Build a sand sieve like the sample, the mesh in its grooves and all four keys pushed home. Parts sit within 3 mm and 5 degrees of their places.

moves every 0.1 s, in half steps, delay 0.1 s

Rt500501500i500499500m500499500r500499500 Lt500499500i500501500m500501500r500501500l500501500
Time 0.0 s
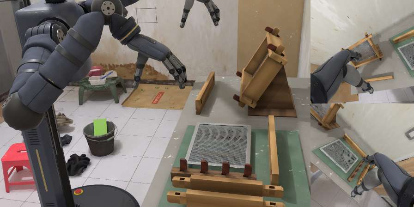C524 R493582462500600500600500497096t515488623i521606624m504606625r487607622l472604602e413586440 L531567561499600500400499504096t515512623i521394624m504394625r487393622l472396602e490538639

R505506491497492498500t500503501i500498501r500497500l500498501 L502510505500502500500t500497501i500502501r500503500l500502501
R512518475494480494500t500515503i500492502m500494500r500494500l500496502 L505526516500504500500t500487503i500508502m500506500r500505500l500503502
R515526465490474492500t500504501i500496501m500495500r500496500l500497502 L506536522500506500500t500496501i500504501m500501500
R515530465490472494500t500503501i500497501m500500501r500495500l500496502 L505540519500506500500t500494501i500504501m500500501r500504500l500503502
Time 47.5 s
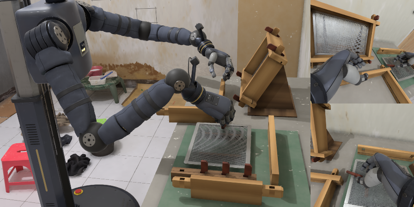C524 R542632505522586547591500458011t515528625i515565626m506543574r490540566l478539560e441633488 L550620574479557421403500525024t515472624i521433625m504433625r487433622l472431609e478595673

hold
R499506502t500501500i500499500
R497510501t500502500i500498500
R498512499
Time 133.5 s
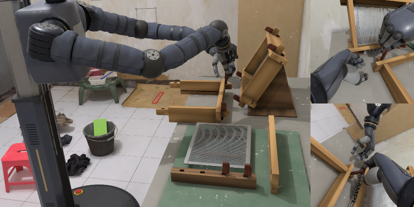C524 R562623591524597496519499598000t516538624i516557625m507545564r490542557l479541552e487588520 L560636614483576437403500525024t515472624i521433625m504433625r487433622l472431609e471595682

R500502500
R498504499
R498506499
R498506499
R500506500
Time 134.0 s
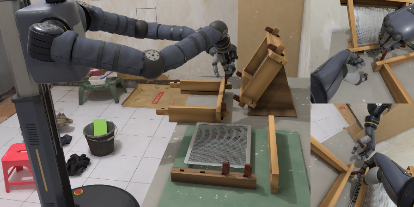C524 R562624591524597496519499598000t516538624i516557625m507545564r490542557l479541552e487588520 L560636614483576437403500525024t515472624i521433625m504433625r487433622l472431609e471595682

R500504500
R500504500
R500504500
R500504500
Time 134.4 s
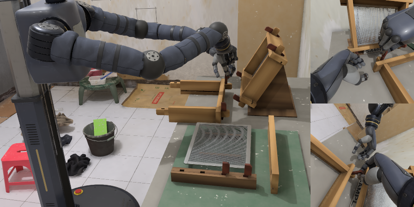C524 R562625591524597496519499598000t516538624i516557625m507545564r490542557l479541552e487589520 L560636614483576437403500525024t515472624i521433625m504433625r487433622l472431609e471595682

hold
hold
hold
R498504499
R498508499
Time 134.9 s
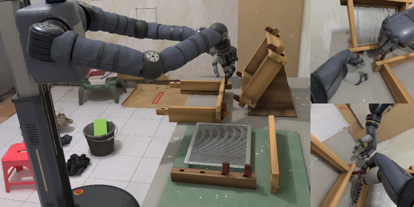C524 R562626591524597496519499598000t516538624i516557625m507545564r490542557l479541552e487589520 L560636614483576437403500525024t515472624i521433625m504433625r487433622l472431609e471595682

R498510499
R499510502
R499510502t500507498
R499510502
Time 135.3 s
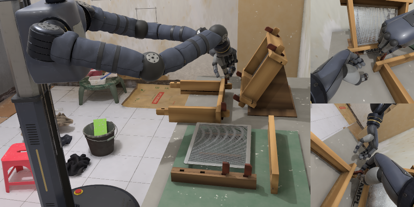C524 R561628591524597496519499598000t516538624i516557625m507545564r490542557l479541552e487590521 L560636614483576437403500525024t515472624i521433625m504433625r487433622l472431609e471595682

R498510499
R498510499
R500510500
R502512501
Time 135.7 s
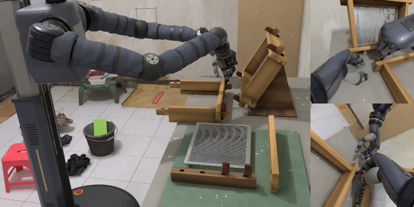C524 R561630591524597496519499598000t515538624i516557625m507545564r490542557l479541552e486591520 L560636614483576437403500525024t515472624i521433625m504433625r487433622l472431609e471595682

R500512500
R499510502
hold
hold
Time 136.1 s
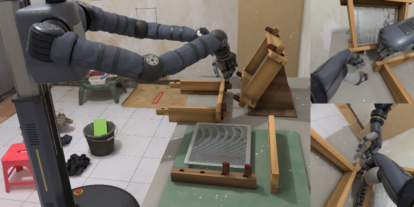C524 R561632592525597496519499598000t515538624i516557625m507545564r490542557l479541552e486592521 L560636614484576437403500525024t515472624i521433625m504433625r487433622l472431609e471595682

hold
Rt501504499i501497499
Rt500501500i500501500
Rt500499500i500502500
